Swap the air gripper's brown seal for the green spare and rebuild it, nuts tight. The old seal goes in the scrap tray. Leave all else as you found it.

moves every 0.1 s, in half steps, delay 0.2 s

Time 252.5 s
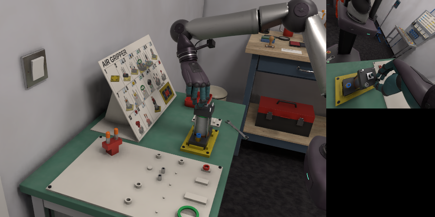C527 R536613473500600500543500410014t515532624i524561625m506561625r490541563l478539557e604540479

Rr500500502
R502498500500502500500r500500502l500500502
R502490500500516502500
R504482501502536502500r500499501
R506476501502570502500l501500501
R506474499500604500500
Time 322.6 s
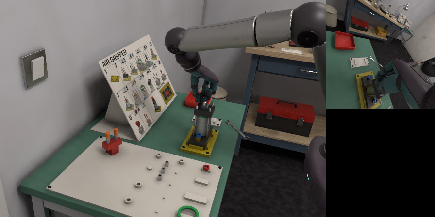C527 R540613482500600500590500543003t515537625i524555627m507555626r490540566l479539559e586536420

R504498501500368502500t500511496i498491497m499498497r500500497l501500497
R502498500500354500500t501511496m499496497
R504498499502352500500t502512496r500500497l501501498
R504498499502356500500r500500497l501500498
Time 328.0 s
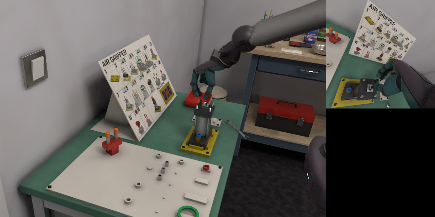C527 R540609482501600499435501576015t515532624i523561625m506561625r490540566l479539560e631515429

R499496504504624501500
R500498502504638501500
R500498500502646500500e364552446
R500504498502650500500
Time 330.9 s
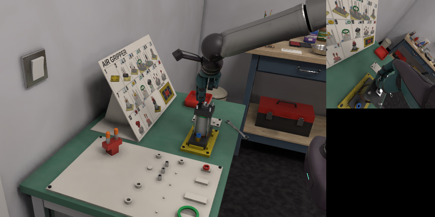C527 R540613482501600499493501600000t515539624i524555625m506553625r491540558l479540552e617519422

R502498502502424502500m500497498r499501499l500501499
R502498502502434502500
R502498500500438502500t501510497i499496499m500498499l500501499
R502498500500440500500t501508498i499497499r500502499
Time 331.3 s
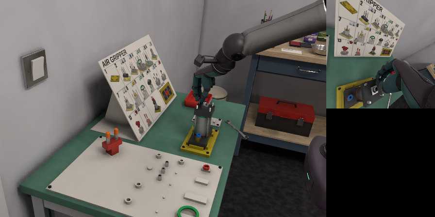C527 R540613482501600500446500584000t515539624i524555625m506553624r490541557l479541551e627516428

R502498502500442500500t500507498
R500498502500442500500i498496498r500501500
R500500502500442502500
R500498502500442502500
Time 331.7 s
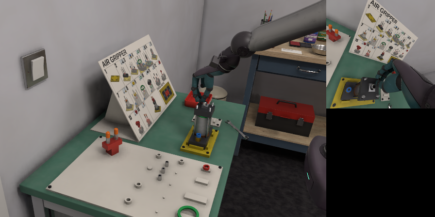C527 R540613482501600500422501562000t515539625i524556625m506554625r490543556l478542551e630516431

R500498502502442502500
R500498502502442502500t501510496i499495498
R500498500500442502500t501511496
R498498500500442502500t501512496i499494499m500497499
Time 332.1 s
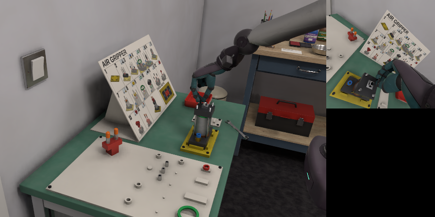C527 R541613482501600500406501535000t515539625i523556625m506553624r490543556l478542551e630516435

R498498500500438502500
R498498500500434502500i499494498
R500500500500424502500
R500500500500414500500t500511496i499495498m500498499
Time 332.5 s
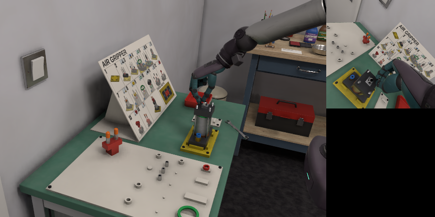C527 R540613483501600500400501504000t515539624i523555626m506553625r490543556l478542551e627516439

R500500500500426500500t500505499i500498500m500499500
R500500500500452500500t500499500i500501501m500501500
Rt500498500i500503500m500503500
R502500498498490500500t500496500i500505500m500505500
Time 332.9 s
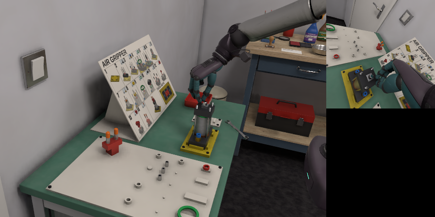C527 R540613483500600500407500463001t515538625i524555626m506553625r490543556l478542551e622518446

Rt500495499i500507499m500508500r500498502l500499501
Ri500504500r500499504l501498505
R502500500500500500500r500497505l500499504
Rt500499500m501501501r500499506l500499503
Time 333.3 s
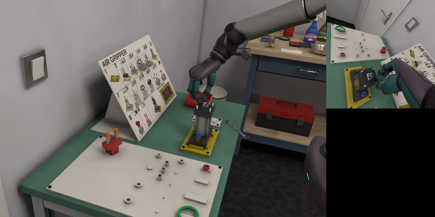C527 R540613483500600500410500457012t515533625i524561625m506559625r490542557l478541551e621519447

Rt500501500l501498503
R504498499r500501503l501498503
Rt500501500r500500502
Rr500500502l500500502
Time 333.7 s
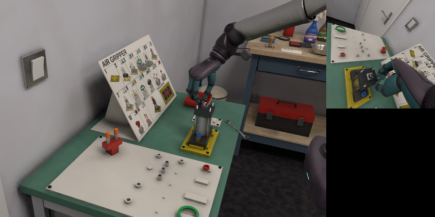C527 R540613483500600500410500457015t515532624i524561625m506561625r490540564l479539556e621519447

hold
hold
R502490500500518500500l500501501
R502480500500538500500
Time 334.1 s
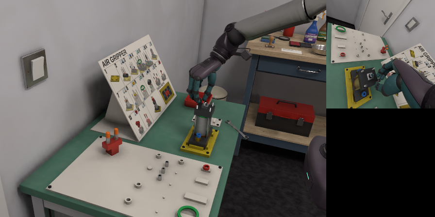C527 R540613483500600500410500457014t515532624i524561625m507561626r490540566l479538559e621519447

R502474498502568500500
R502474498502590500500
R502480498502598502500
R500486498500592502500
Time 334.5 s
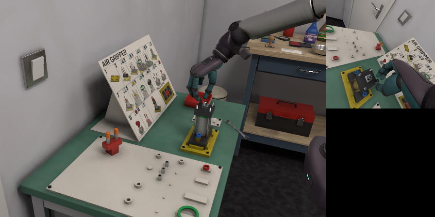C527 R540610483501600500401501486014t515532624i524561625m507561626r490540566l479539560e627517441

R500492500500584502500e526494457
R500494500502578502500e515496462
R500496498502574502500
R498496498502572502500
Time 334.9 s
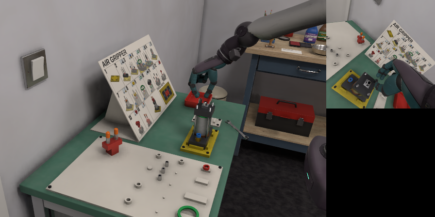C527 R540609483501600500406501534014t515532624i524561625m507561626r490540566l479539560e632515433

R500498500502570502500
R498498502502572502500
R500498502502582502500
R500496502502592502500
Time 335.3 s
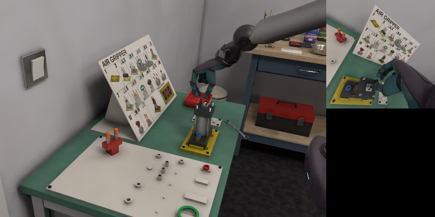C527 R540609482501600500426501567014t515532624i524561625m507561626r490540566l479539560e632515430

R500496502502606500500
R499496504502622500500
R500498502502636500500e384536445
R500498500502644500500
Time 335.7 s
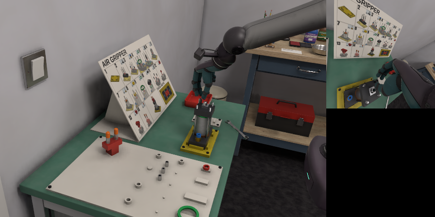C527 R540608482500600499471501596014t515532624i524561625m507561626r490540566l479539560e623517425

R500502498502648500500
R500510498500650500500
R500520498500642498500
R500528498498626498500
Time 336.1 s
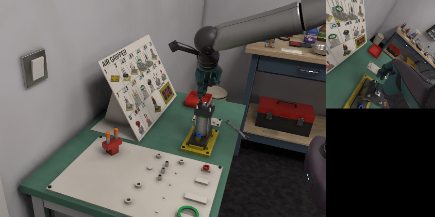C527 R540608483499600501549500587014t515532624i524561625m507561626r490540566l479539560e602525418

R502526498498594498500
R502518498496556499500
R504510501t500504500i500495500m500494500
hold
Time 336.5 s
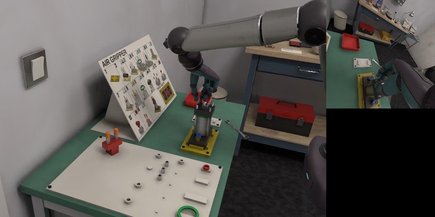C527 R539612482500600501588499547014t515532624i524561625m507561626r490540566l479539560e587535419

Rt500504500i500494500m500494500
Rt500504500i500494500m500499500
Rt500504500i500494500m500500499
R502500500500500500500t500501500i500498499m500497499
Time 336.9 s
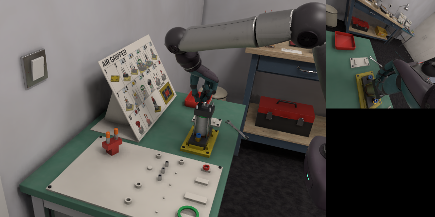C527 R540613482500600500590500543005t515536624i524556626m507556626r490540566l479539560e586536420

Rt500505498i499497498m499494498r500500499l500500499
Rt501507497i498497498m499493498r500500497l501500497
R502498500500476500500m499495498
R502498500500430500500t500508498i499494498r500500497
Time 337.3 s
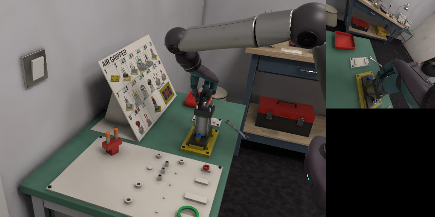C527 R540613482500600500590500543002t515538624i524555626m506553625r490540565l479539558e585536420

R504498501500388500500t500507498i499494498m500497499r500500497l500500498
R504498501500362500500l500500498
R504498501500354500500t501508497r500500497l500500498
R502498500500354500500t501510497i499494498m500496499r500500497l501501498
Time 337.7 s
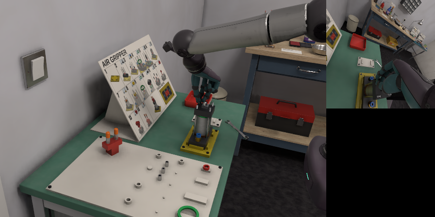C527 R540613482500600500560500580001t515538624i524554625m506553625r490540561l479539555e597528417

R502498498502362500500t501512496m500496498l501501498
R502498498502374502500r500501497l500501498
R502498498502392502500i498495498l500501498
R502498500502408502500
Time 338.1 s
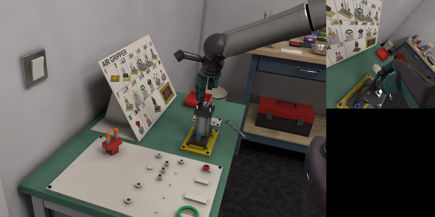C527 R540613482501600500487500599000t515538624i524553625m506552625r490540558l479540553e616519422

R502498500502422502500
R502498500502432502500t501509497m500498499r499501499l500501499
R502498500500438502500t500508497i499496498
R502498500500442500500r499502499
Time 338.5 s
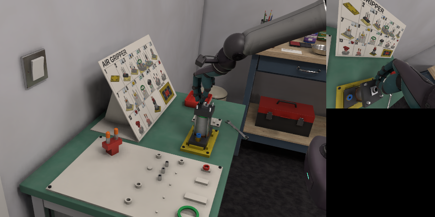C527 R540613482500600500444500583000t515538624i524554625m506553625r490541557l479541551e626516427

R502498502500442500500t500507498
R502498502500442500500r500501500
R502498502500442500500
R502498502502442502500
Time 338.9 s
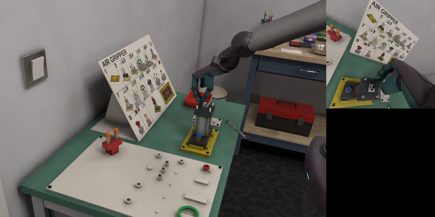C527 R540613482501600500420501560001t515538624i524554625m506553625r490543556l478542551e630516431

R500498502502442502500
R500498502500442502500
R500498502500442502500
R500498502500442502500
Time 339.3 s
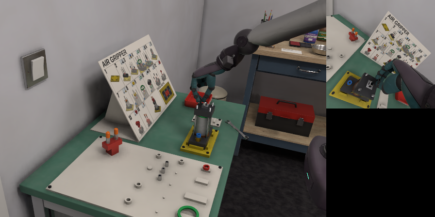C527 R540613483501600500406501533001t515538624i524554625m506553625r490543556l478542551e630516435

R500498500500438502500t501509497i499495498
R500498500500434502500t501511496i499494498m500497499
R500498500500426502500t501509497i499495499m500498499
R500498502500416502500t501510497m500497499
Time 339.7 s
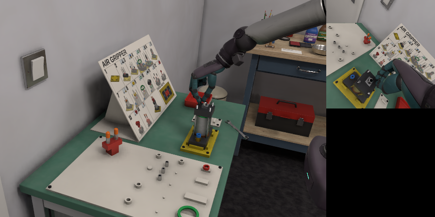C527 R540613483501600500400501500000t515538624i524554625m506553625r490543556l478542551e627516439

R500498500500422500500t500505498i499497499m500498499
R500498500500446500500t500501500i500500499m500500499
Rt500498500i500502499m500503500
R502498500t500497500i500505500m500505500
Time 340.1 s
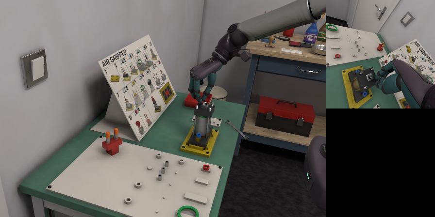C527 R540613483500600500408500461002t515537624i524554625m506553625r490543556l478542551e622518446

Rt500496499i500507500m500509500r500499502l500499501
Rt500496499m500507500r500498504l501497503
Rt500497500r500499503l500499504
Rt500500501m500501501r500499506l500499503
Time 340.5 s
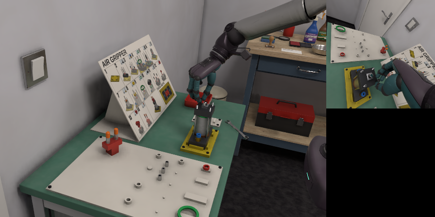C527 R540613483500600500410500457013t515533624i524560625m506560625r490542558l478541552e621519447

Rl500501504
Rt500501500r500499505l501499505
Rr500500502
Rr500500502
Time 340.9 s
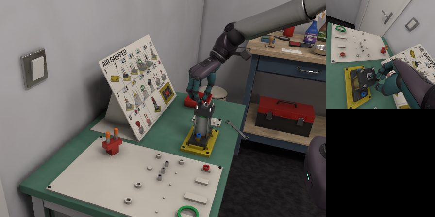C527 R540613483500600500410500457015t515532625i524561625m506562626r490541564l478540557e621519447

hold
hold
R504490499500518502500
R504480499500540502500
R504474497500568500500
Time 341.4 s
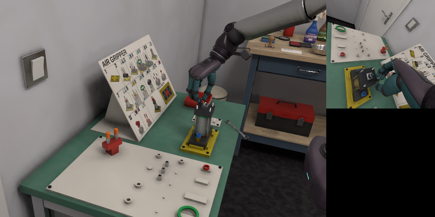C527 R540612483500600500409500459015t515532624i524561625m506562626r490540566l479539559e622519447

R502474496500592500500
R502480498500598500500
R502486498500592502500
R502492500500584502500e528494457
